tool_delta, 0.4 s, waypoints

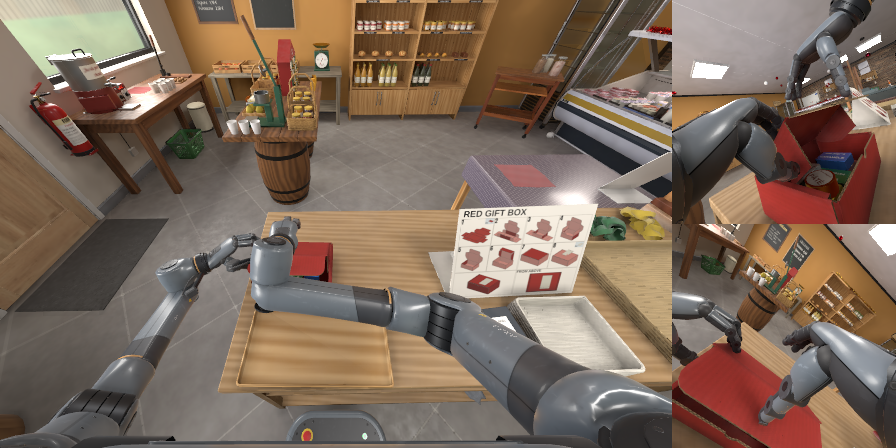R -144 498 398, -1 96 29, -5 -29 96, 96, tips 17 -12 122, 29 106 123, 6 107 125, -18 107 121. L -246 575 419, 78 58 22, -40 74 -54, 47, tips 16 -15 123, 27 -80 125, 6 -77 124, -15 -72 121. Base. Head 0 46. Camera 1521, 0 72 70, 100 0 0

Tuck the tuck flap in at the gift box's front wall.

R499496510t500500500i500501500m500500500r500500500 L500500501500500500498t501499500i500503500m500500500r500500500 B500500500
